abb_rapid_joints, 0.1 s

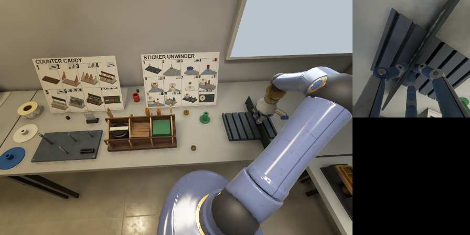R joints 52 46 26 90 -28 49 -105, 488 -309 66, 1 -6 -100, -1 100 -6, 7, tips 0 -15 147, 9 6 147, -7 5 148. Torso joints 487. Base. Camera 14 147 743, 60 -3 -80, -5 -100 0
MoveAbsJ [52.3,45.7,25.9,89.9,-28.3,48.7,-105.1], vmax, fine, tool0;
g_MoveTo 7.0;
Set_thumb [0.0,-15.3,146.8];
Set_index [8.7,5.5,147.2];
Set_middle [-7.3,5.0,147.7];
Set_torso [486.7];
Set_base [0.0,0.0,0.0];

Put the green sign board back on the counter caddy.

g_MoveTo 0.0;
Set_thumb [0.0,-6.2,143.3];
Set_index [-1.3,-0.5,141.2];
Set_middle [0.7,-0.5,141.1];
Set_base [-0.2,0.0,0.0];
